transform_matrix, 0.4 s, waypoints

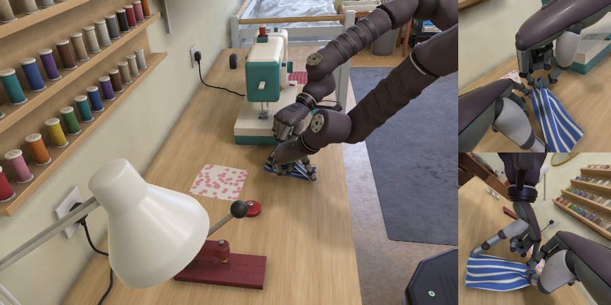R 737 -98 57, 29 27 -92, 52 76 39, 0, tips 15 36 139, 16 50 140, 7 37 65, -9 36 57, -23 35 52. L 708 -46 13, -5 -21 -98, -97 26 -1, 77, tips 15 21 139, 15 -107 140, 6 -35 80, -9 -32 70, -22 -32 63. Camera 677 841 674, 20 -81 -55, -98 -19 -8
right matrix: -0.806 0.516 0.291 0.737 0.587 0.762 0.274 -0.098 -0.080 0.392 -0.917 0.057; gripper: 0.000; thumb: 0.015 0.036 0.139; index: 0.016 0.050 0.140; middle: 0.007 0.037 0.065; ring: -0.009 0.036 0.057; little: -0.023 0.035 0.052
left matrix: -0.255 -0.966 -0.049 0.708 -0.943 0.259 -0.208 -0.046 0.213 -0.007 -0.977 0.013; gripper: 0.077; thumb: 0.015 0.021 0.139; index: 0.015 -0.107 0.140; middle: 0.006 -0.035 0.080; ring: -0.009 -0.032 0.070; little: -0.022 -0.032 0.063

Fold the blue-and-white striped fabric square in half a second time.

right matrix: -0.806 0.516 0.291 0.736 0.587 0.762 0.274 -0.098 -0.081 0.391 -0.917 0.057; thumb: 0.016 0.046 0.136; index: 0.017 0.040 0.136; middle: 0.007 0.037 0.066; ring: -0.009 0.036 0.058
left matrix: -0.241 -0.969 -0.054 0.706 -0.947 0.247 -0.203 -0.047 0.211 0.002 -0.978 0.010; gripper: 0.067; thumb: 0.015 0.015 0.141; index: 0.015 -0.101 0.142; middle: 0.006 -0.035 0.075; ring: -0.009 -0.032 0.066; little: -0.022 -0.032 0.059
